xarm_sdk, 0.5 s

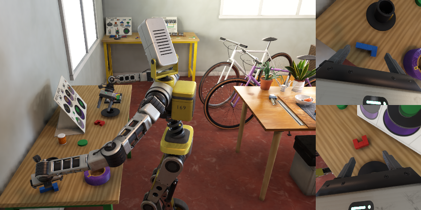R 530 -251 83, 17 57 -81, 96 -28 0, 80. L 491 483 71, 38 -46 -80, -76 -64 1, 102. Base. Camera -216 1280 951, 20 -87 -45, -97 -22 0
right.set_servo_cartesian([530.1, -251.4, 83.0, -180.0, -36.3, 73.6])
right.set_gripper_position(622)
left.set_servo_cartesian([490.6, 483.5, 70.8, 179.4, -36.4, -49.5])
left.set_gripper_position(785)
base.move(0.0, 0.0, 0.0)

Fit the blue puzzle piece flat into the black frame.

right.set_servo_cartesian([523.1, -207.9, 70.1, -180.0, -36.3, 82.1])
left.set_servo_cartesian([492.8, 486.3, 69.0, 180.3, -36.1, -49.8])
